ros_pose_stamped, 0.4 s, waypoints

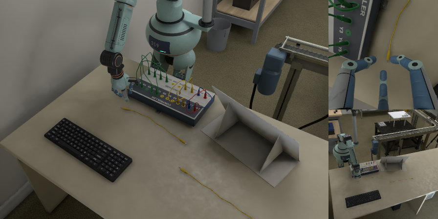R 513 94 101, -20 4 -98, 96 -16 -20, 38, tips 0 -27 147, 23 13 147, -23 14 147. Base. Camera 1338 881 1147, -58 -39 -71, -56 83 0
pose: {position: {x: 0.5129, y: 0.0935, z: 0.1006}, orientation: {x: -0.761, y: -0.641, z: 0.064, w: 0.081}}
gripper: {position: 0.0378}
thumb: {thumb_x: 0.0000, thumb_y: -0.0267, thumb_z: 0.1469}
index: {index_x: 0.0233, index_y: 0.0134, index_z: 0.1466}
middle: {middle_x: -0.0232, middle_y: 0.0138, middle_z: 0.1470}
base: {forward: 0.0000, left: 0.0000, turn_left: 0.000}

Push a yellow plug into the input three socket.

pose: {position: {x: 0.5105, y: 0.1038, z: 0.1000}, orientation: {x: -0.601, y: -0.796, z: 0.058, w: 0.044}}
gripper: {position: 0.0375}
thumb: {thumb_x: 0.0000, thumb_y: -0.0266, thumb_z: 0.1468}
index: {index_x: 0.0235, index_y: 0.0139, index_z: 0.1469}
middle: {middle_x: -0.0230, middle_y: 0.0137, middle_z: 0.1469}
base: {forward: 0.0000, left: -0.0001, turn_left: 0.000}
